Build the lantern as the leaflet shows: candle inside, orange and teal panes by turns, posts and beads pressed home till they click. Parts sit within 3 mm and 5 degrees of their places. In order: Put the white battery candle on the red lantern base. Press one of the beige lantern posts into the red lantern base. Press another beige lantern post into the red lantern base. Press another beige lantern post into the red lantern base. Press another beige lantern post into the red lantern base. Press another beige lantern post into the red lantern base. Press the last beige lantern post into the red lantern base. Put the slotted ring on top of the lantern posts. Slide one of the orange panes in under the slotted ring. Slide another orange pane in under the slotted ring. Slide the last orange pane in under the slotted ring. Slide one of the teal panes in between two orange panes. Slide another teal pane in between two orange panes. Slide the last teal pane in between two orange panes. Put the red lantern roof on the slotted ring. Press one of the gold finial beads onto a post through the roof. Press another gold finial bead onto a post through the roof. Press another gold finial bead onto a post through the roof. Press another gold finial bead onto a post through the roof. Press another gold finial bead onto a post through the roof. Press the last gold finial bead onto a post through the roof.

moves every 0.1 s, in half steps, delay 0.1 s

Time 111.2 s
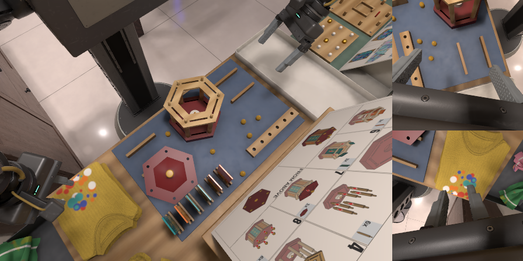C569 R427619258500600500479500402031e368536260 L550621355450583475473512595110e574555435

R517502504500504500500
R531504507500506500496
R547504511500508500494
R561504513500512500500
R570504515500514500500
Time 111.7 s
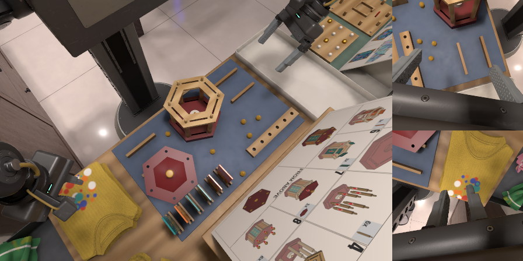C569 R435620259500600500474500404028e378535259 L550621355450583475473512595110e574555435

R576506518500514500500
R578508519500516500500
R580508517500516500500e580496509
R580506517500516498503
R578506517499516498500
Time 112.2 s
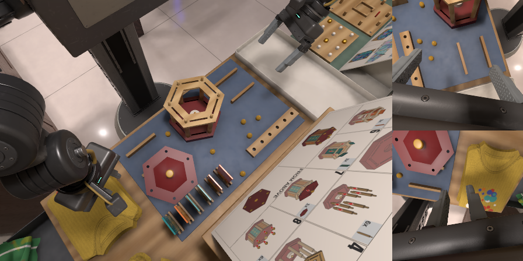C569 R456622264499600501460500408028e399535261 L550621355450583475473512595110e574555435

R580506519499516498497
R578506517500514500500
R578504517500514500500
R578506517500516500500e574504526
R580508517500516498500
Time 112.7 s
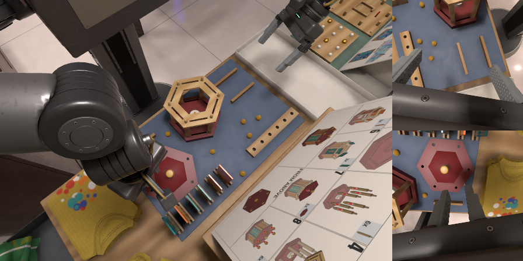C569 R477624269499600500447500415025e420536266 L550621355450583475473512595110e574555435

R579508515499514498500
R577510514498514500500
R580510517500516500503
R582508520500516500497
R582506518498516500500
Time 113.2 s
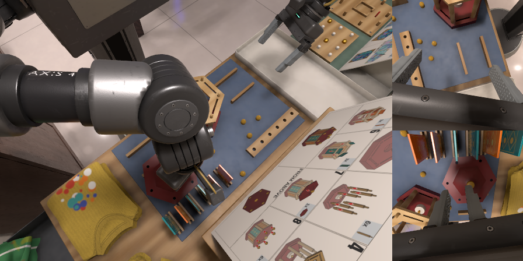C569 R498626273499600501435500424028e441541276 L550621355450583475473512595110e574555435

R576508516499514498500
R565516512500512498500e562522550
R552524504500510500500
R535532498498506500500
R520538493
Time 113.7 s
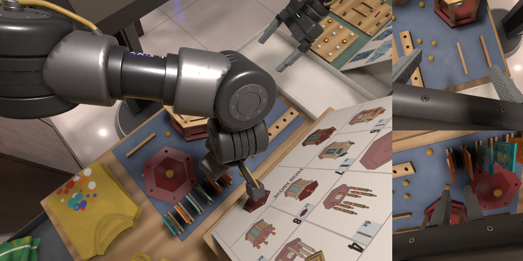C569 R516630276499600501427500432022e457548289 L550621355450583475473512595110e574555435

R509536490
R505530489
R504522493
R503512497
hold
